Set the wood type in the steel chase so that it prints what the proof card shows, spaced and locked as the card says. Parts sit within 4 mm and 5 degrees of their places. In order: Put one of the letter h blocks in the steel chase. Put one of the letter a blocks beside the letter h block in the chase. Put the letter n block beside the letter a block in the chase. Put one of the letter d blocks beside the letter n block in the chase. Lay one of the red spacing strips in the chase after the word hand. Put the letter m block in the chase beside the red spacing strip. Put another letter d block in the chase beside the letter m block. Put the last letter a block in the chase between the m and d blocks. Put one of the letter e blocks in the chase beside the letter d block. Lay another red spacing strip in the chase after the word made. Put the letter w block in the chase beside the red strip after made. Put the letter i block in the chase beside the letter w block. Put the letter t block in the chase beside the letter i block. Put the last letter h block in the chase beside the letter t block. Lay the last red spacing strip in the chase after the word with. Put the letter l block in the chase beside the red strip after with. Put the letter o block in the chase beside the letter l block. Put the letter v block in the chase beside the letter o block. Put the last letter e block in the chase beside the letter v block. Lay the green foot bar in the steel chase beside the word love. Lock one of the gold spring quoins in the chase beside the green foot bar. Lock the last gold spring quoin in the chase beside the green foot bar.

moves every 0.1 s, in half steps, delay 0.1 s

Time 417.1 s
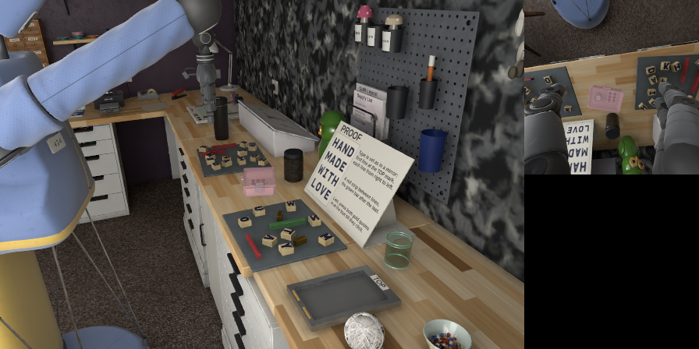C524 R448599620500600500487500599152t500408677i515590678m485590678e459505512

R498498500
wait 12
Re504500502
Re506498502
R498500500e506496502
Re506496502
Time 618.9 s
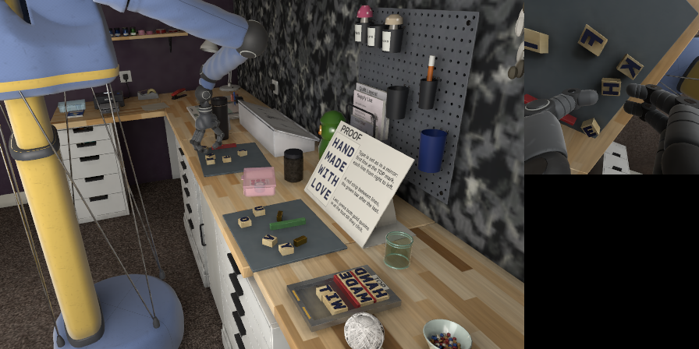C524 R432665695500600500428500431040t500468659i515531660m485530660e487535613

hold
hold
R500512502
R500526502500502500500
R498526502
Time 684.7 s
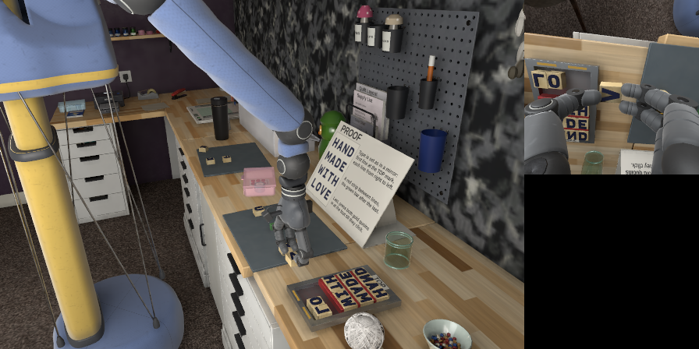C524 R515658472500600500449500586027t500473659i515523660m485523660e446489445

R515496455500416500500
R517498455500416500500
R515500455498416500500
R513506457498416500500
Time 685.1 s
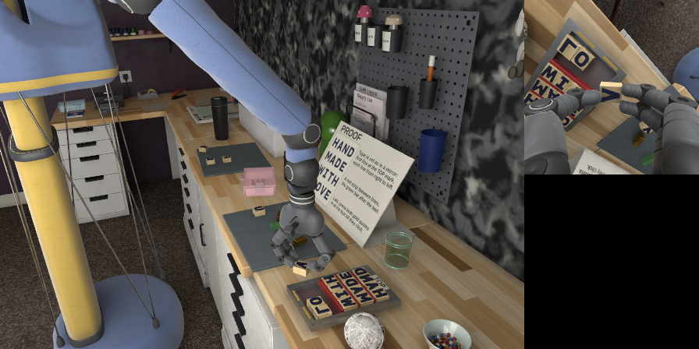C524 R519658462500600500407500537027t500473659i515523660m485523660e447490446

R513512459500418500500
R510518469500426498500
R507520481500438498500
R502516494500456498500e528510520
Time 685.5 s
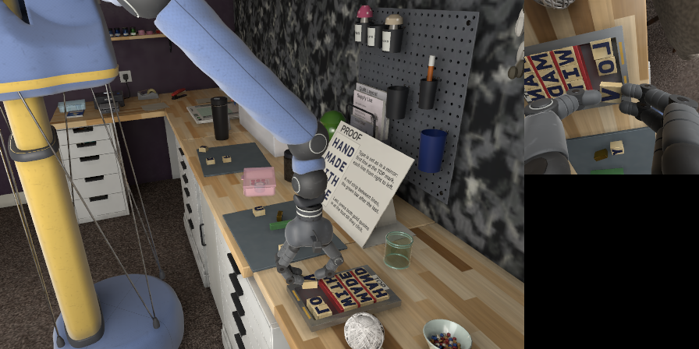C524 R522663454500600500402500481027t500473659i515523660m485523660e449492448

R496510500498472500500e523508518
R498502502498484498500e515512511
R494502500
hold
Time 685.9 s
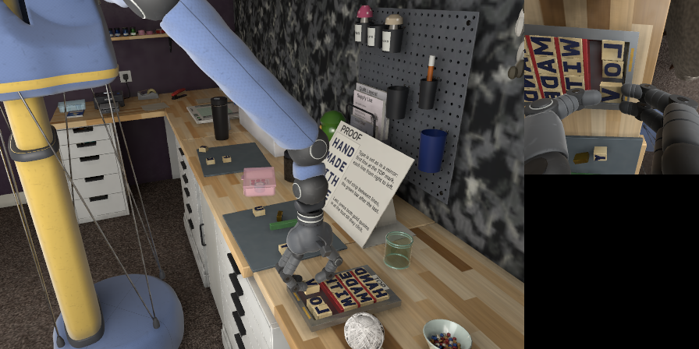C524 R522665454500600499405500468027t500473659i515523660m485523660e451492449

hold
R500496500502500500500
hold
R498496502500500500500
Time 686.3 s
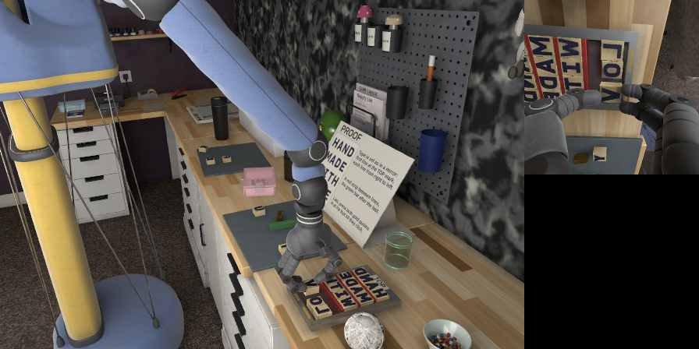C524 R522665454500600500405500468027t500473659i515523660m485523660e451493449

R496498502
R498506500
R500516498
R500520498
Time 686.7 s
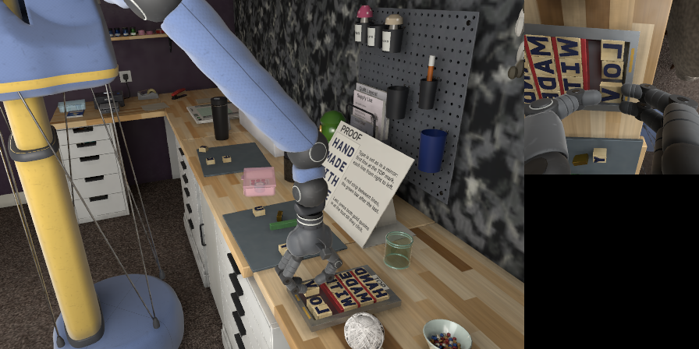C524 R522667454500600500405500468027t500473659i515523660m485523660e452494450

R500518496
R502510494
R500504494t500508496i500495498m500495498
R498500496t500503499i500498500m500498500
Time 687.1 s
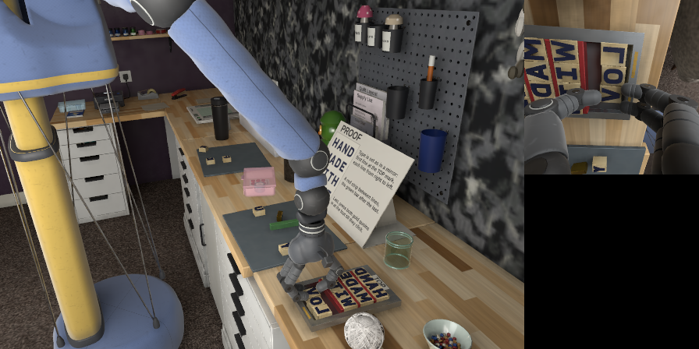C524 R523671453500600500405500468027t500473659i515523660m485523660e454496452

Rt500499500i500501500m500501500
R496498498t500498500i500502500m500502500
Rt500496500i500504500m500504500
Rt500496500i500505501m500505500
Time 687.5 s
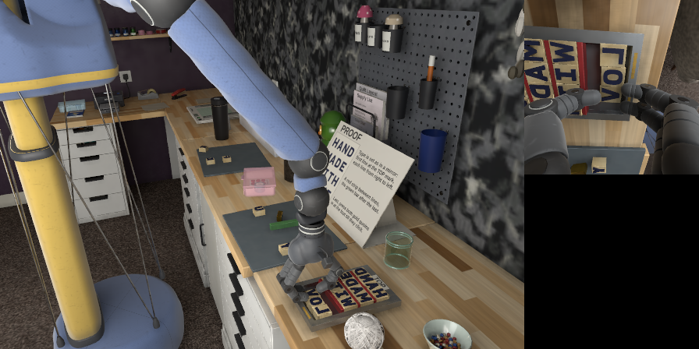C524 R523671453500600500405500468030t500471659i515524659m485525660e454496452

Ri500505501
Ri500504501
Ri500504501
hold
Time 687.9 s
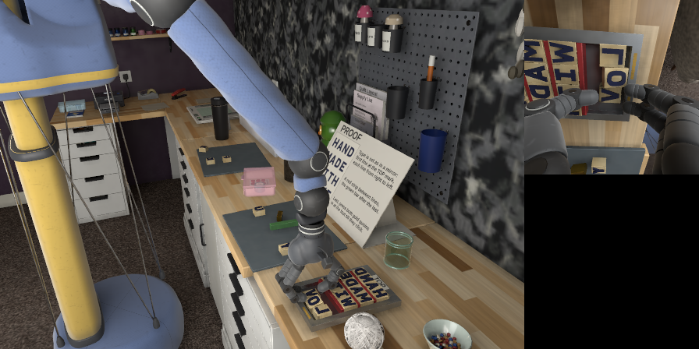C524 R523671453500600500405500468037t500468659i515529660m485528660e454496452

hold
hold
hold
R498478500i500499500
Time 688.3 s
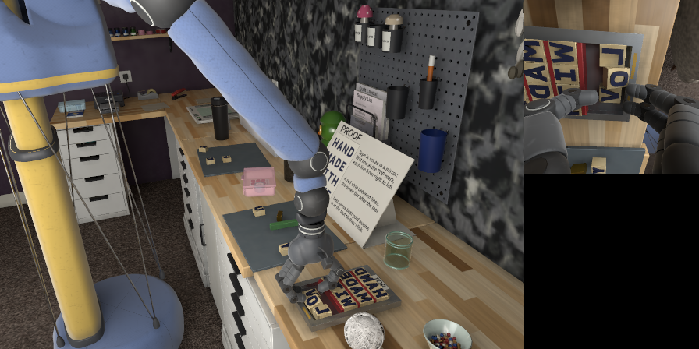C524 R523671453500600500405500468038t500468659i515530660m485528660e454496452

R496458502
R486446525t500501500
R476442550500498500500t500499500i500502500m500503500
R466454583500492500500i500502500
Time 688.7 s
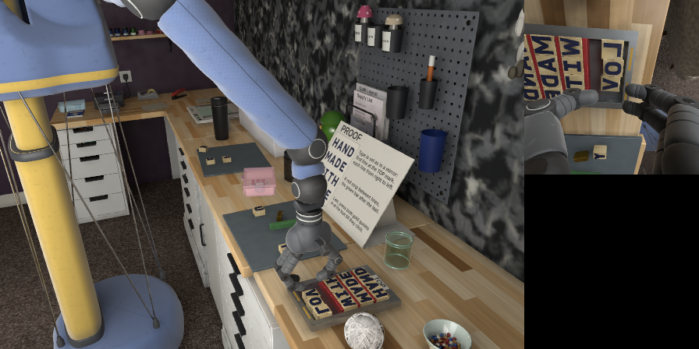C524 R520661458501600500405501467038t500468659i515530661m485529660e448490446

R462472609500486502500m500502500
R457484624500478502500
R456488628500472502500
R451488622500468502500
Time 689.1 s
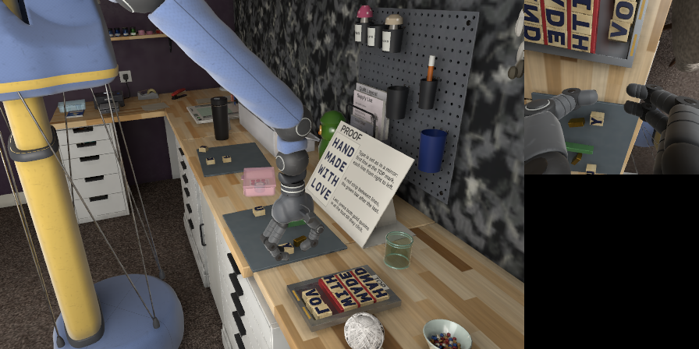C524 R512656484501600499412500453041t500467659i515531661m485531660e447489446

R451488618502468502500e525506518
R451488622502468500500e532506524
R454484626500466500500e538510529
R451484622500466502500e541514533
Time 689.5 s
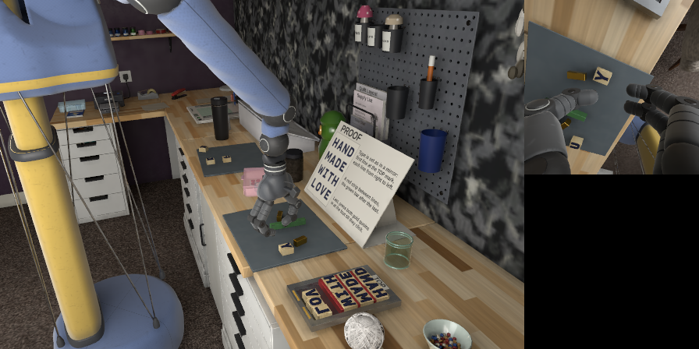C524 R501654511501600499427500432041t500467659i515531661m485531660e453491450

R453482620502468502500e543514537
R453484618500468502500
R453486618500468500500
R451486620500468500500
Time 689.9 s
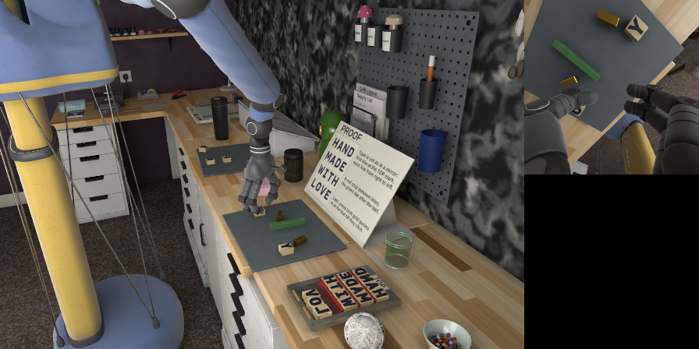C524 R491651537500600499446500416041t500467659i515531661m485531660e463494459

R451486622502468500500
R451488620500468502500e564522573
R449490620500468502500e569520585
R449490622500466500500e567522591
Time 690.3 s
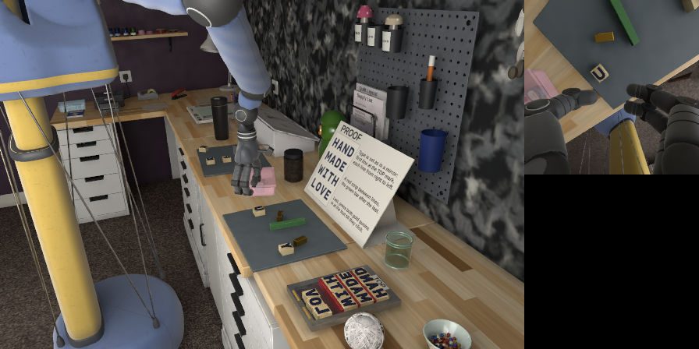C524 R481649564500600500468500405041t500467659i515531661m485531660e478499476

R449492622500466500500e564528597
R447494624500468502500e563530607
R449498624500468500500e559532620
R449500624500468500500e554532624
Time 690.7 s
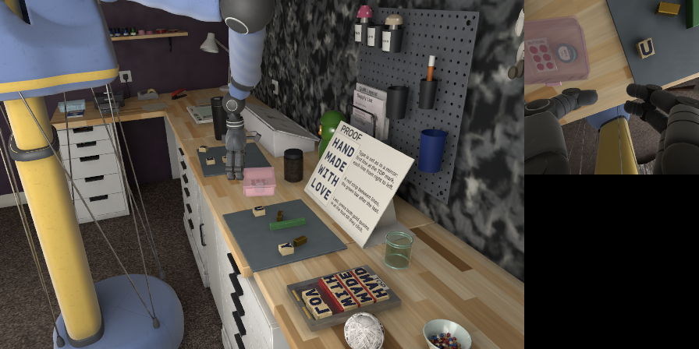C524 R472648588500600500490500400041t500467659i515531661m485531660e489504494

R451500624500468500500e546530629
R453500622500468500500e538528629
R451502620500468500500e530528632
R451506620500468500500e523528635
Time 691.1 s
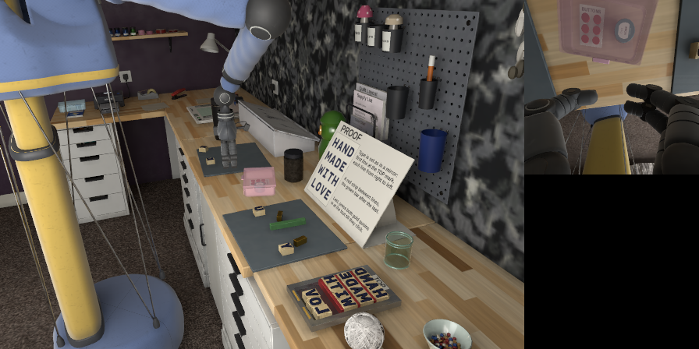C524 R462649615500600500515500401041t500467659i515531661m485531660e500511525

R451506620500466500500e515524637
R453506622500466500500e508522632
R457506622500468500500e498522633
R455506622500468500500e492518631
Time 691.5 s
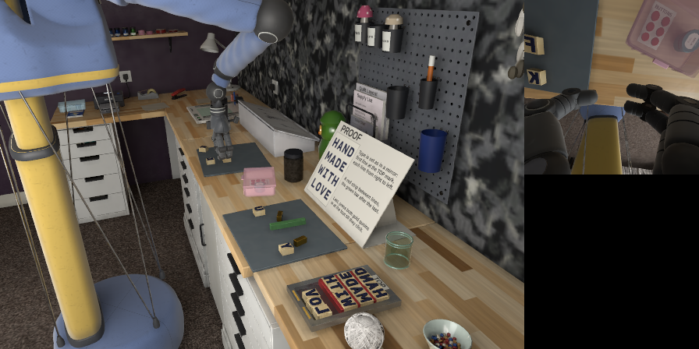C524 R451651645500600499543499410041t500467659i515531661m485531660e504518565

R451504622502468500500e486512629
R449504620502468500500
R449504620500468500500
R451504620500468500500
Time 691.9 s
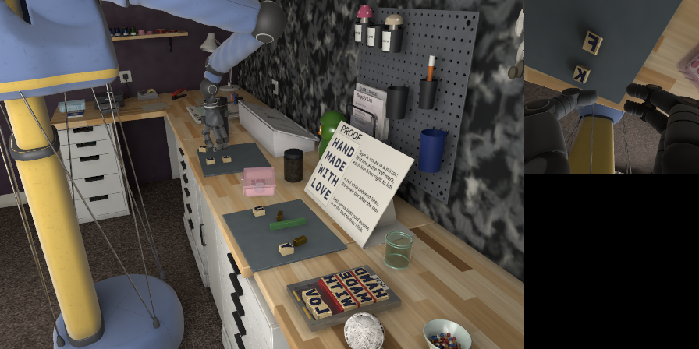C524 R442653669500600500562500421041t500467659i515531661m485531660e501520588

R453506622502468500500
R453508622502468500500
R451508620502466500500
R451508618502468500500
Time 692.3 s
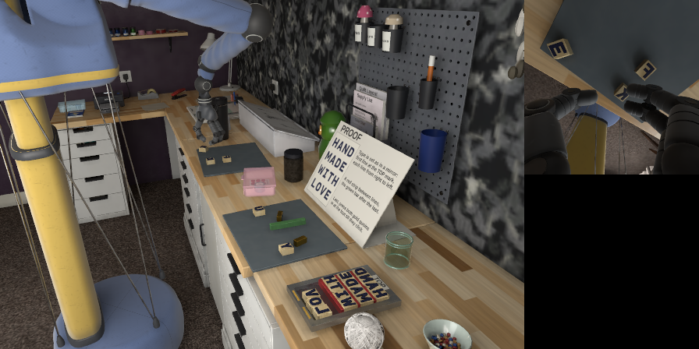C524 R430655699499600499581500442041t500467659i515531661m485531660e488523621

R455512616502468498500
R461522597502472498500
R472530572502476500500
R485532539502482500500
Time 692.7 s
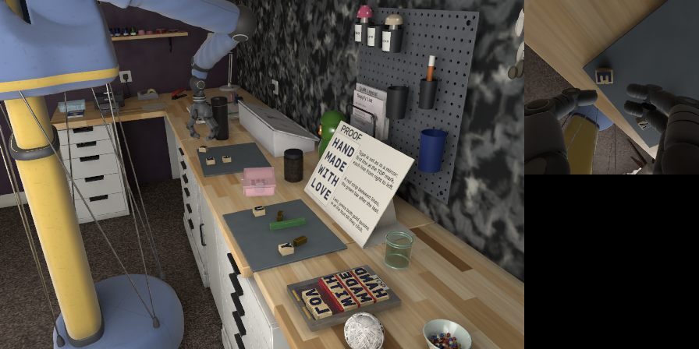C524 R422660721499600499592500461041t500467659i515531661m485531660e475525641

R495528514502490500500
R498516500502496500500
R500506496
hold
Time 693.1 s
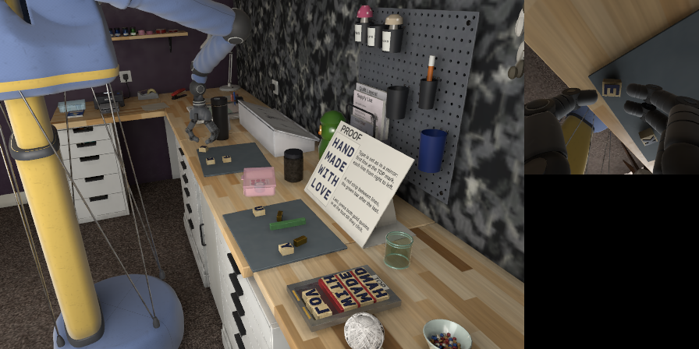C524 R422665723499600499594500466041t500467659i515531661m485531660e473527643

hold
hold
hold
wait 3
R498514498
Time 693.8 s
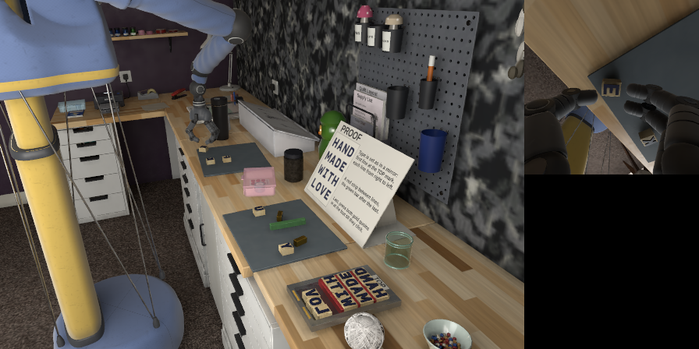C524 R422665722499600500594500466041t500467659i515531661m485531660e473527643

R498528498
R498528500
R498520500
R498512500
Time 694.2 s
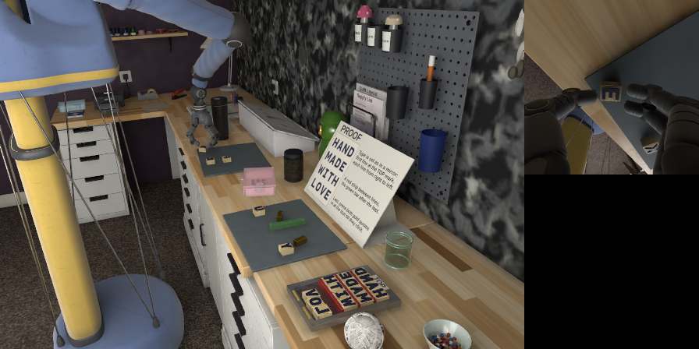C524 R422671722499600499594500466041t500467659i515531661m485531660e471530643

R498506500
hold
hold
Rt500506500i500495500m500495500
Rt500513500i500487500m500488500
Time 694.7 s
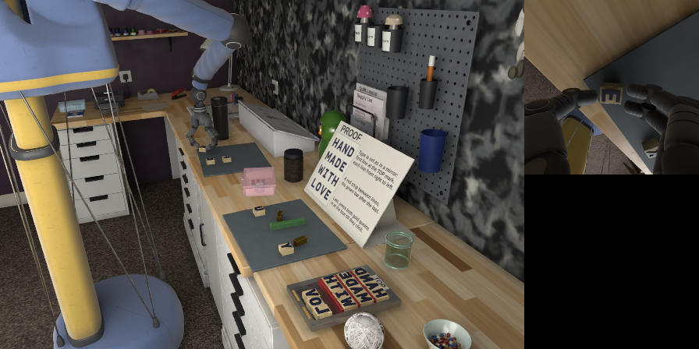C524 R422672722499600500594500466041t500467659i515531661m485531660e471531643

Rt500503499i500498499m500498499
Rt500500499i500497499m500498499
Rt500500498i500497498m500498499
R498500500i500496499m500496499
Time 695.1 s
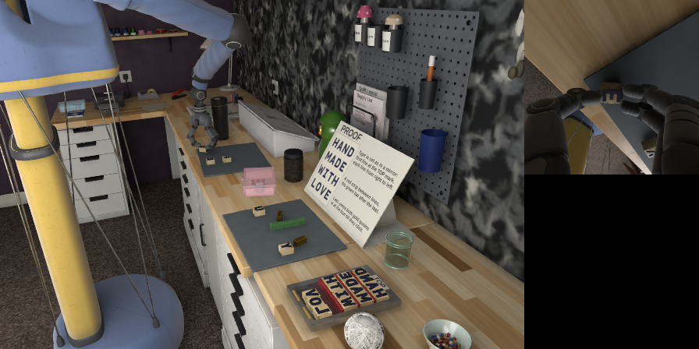C524 R422672722499600500594500466030t500473659i515525660m485526660e471531643

Rt500502499
hold
Ri500497500
Rt500503499m500497500
Rt500504498i500497499
Ri500496499m500496499
hold
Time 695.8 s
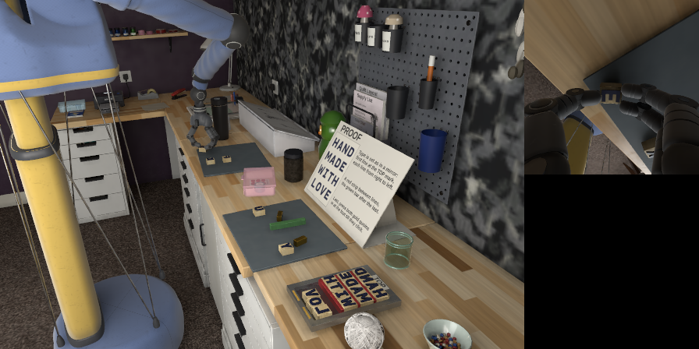C524 R422672722500600500594500466028t500473659i515523660m485524660e471531643

Rt500505498
hold
Rt500507497i500495498m500495498
hold
R498494500t500508497i500493498m500493498
R498480500
R500464496t500509496i500492497
R506450475
R518444448
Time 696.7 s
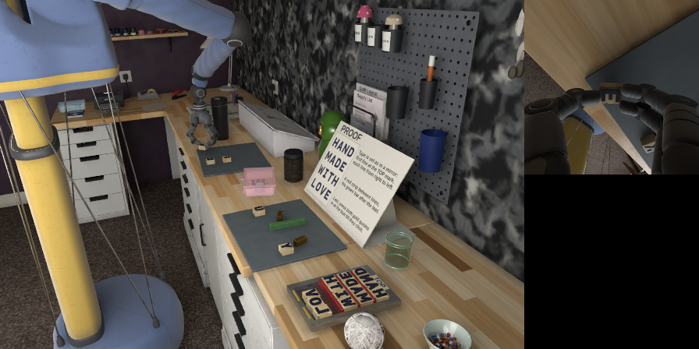C524 R422666721500600500594500466027t500473659i515523660m485523660e475527641

R532456415500506500500
R539474389500514500500
R543486382500522500500
R541490384498528502500
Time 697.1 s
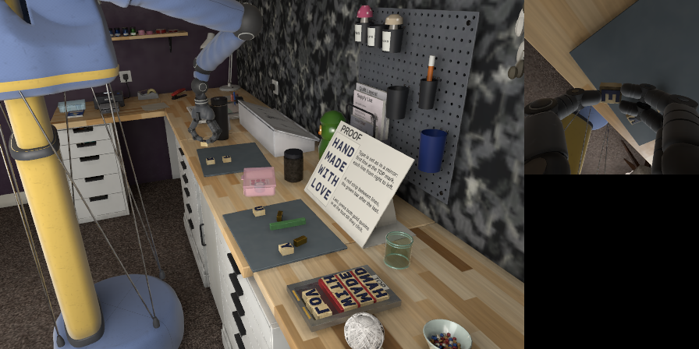C524 R430658701500600501591500459027t500473659i515523660m485523660e489522621

R537490385498532502500
R535488383498534500500
R535488383498534500500
R539488385498532500500e533486383
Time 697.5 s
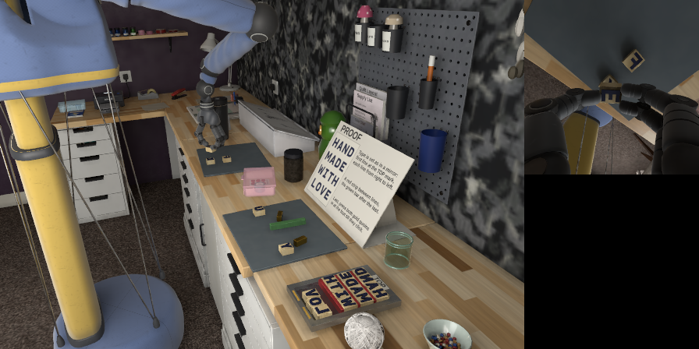C524 R438656675500600501578501438027t500473659i515523660m485523660e499521595

R543490384498532500500e529482379
R547490384498532500500
R547488384498532500500
R543486388498532500500
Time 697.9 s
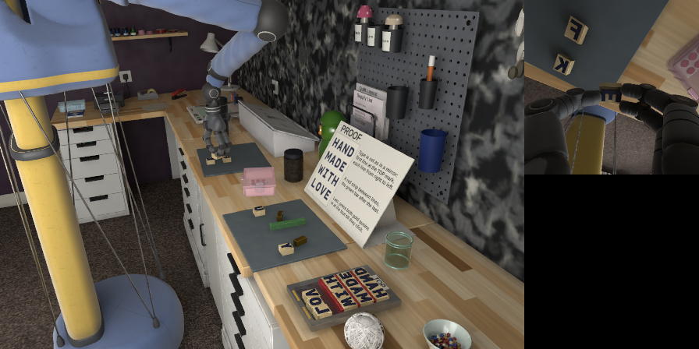C524 R449654649500600501560501420027t500473659i515523660m485523660e504517567

R543488386498532500500
R545490386500532500500e495472362
R543486386500534500500
R541484386498532500500
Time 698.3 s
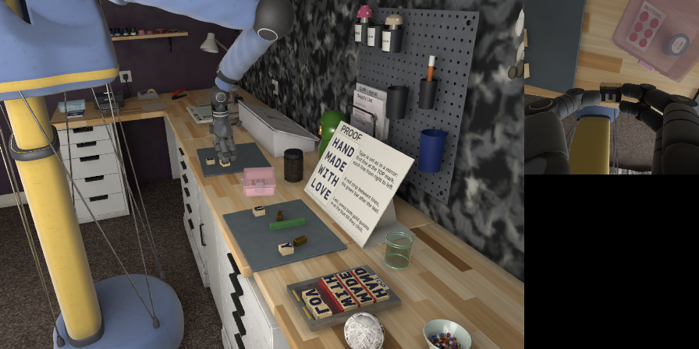C524 R458652627500600501541501409027t500473659i515523660m485523660e504513544

R541488384498532500500
R541492382498532500500
R539494381500532500500e453470363
R539494381500534500500e448466368
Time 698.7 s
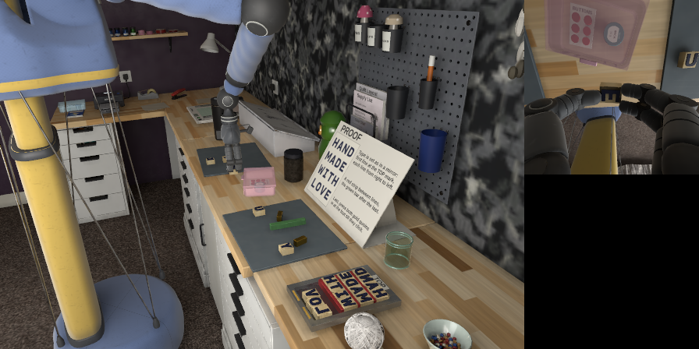C524 R469650597500600500514500401027t500473659i515523660m485523660e495505505

R539494381498534498500e442470374
R541498380498532498500e437472381
R541500380500532500500e431472389
R541500382500532500500
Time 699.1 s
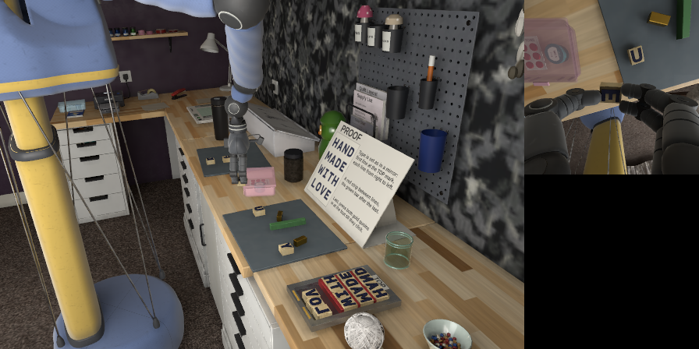C524 R478650570500600500488500401027t500473659i515523660m485523660e481499479

R541502382500532498500
R543506382500532498500
R545504380498532500500
R545502382498534500500e443478442
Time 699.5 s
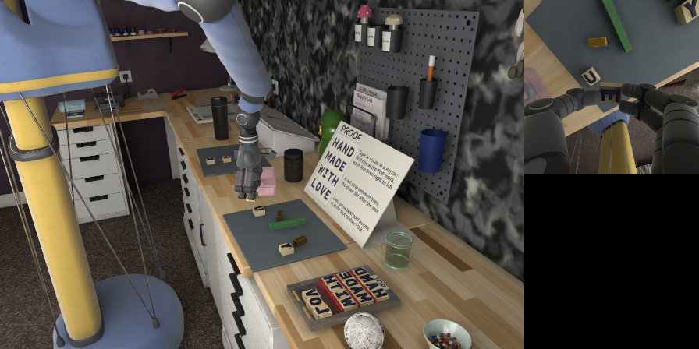C524 R488651544500600500464500407027t500473659i515523660m485523660e465494461

R543504384500534498500e446478448
R541504386500532498500e448484454
R541504384500532498500e455490463
R539504383498532498500
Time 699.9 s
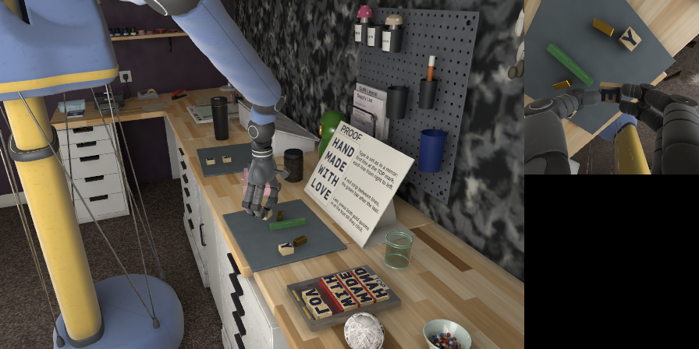C524 R496652521500600500444500417027t500473659i515523660m485523660e456491453

R539502383498532498500
R539502383500532498500
R541502382500534498500
R541506380498534500500
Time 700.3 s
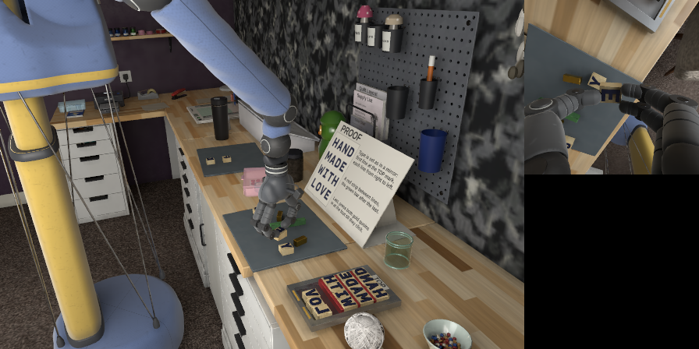C524 R507654491500600500423500436027t500473659i515523660m485523660e446488445

R541512386500532500500
R540518391500532498500
R531530411498528498500
R519540440498524498500e538520527
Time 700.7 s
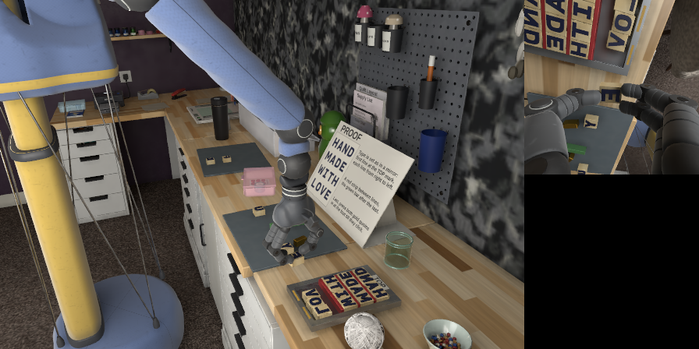C524 R515657469500600501411500455027t500473659i515523660m485523660e445489445

R510536471498518498500
R505524492498510498500
R496514500498504498500
R496504502
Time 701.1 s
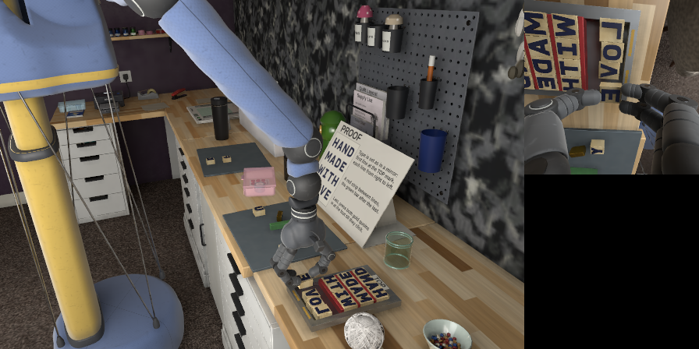C524 R519666460500600500405500468027t500473659i515523660m485523660e451492449

R496500502
R496498502500500500500
hold
hold
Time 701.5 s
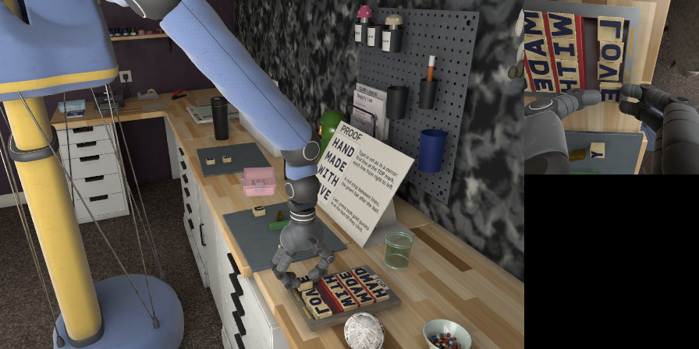C524 R518667461500600500405500468027t500473659i515523660m485523660e451492449

hold
hold
R498494502
hold
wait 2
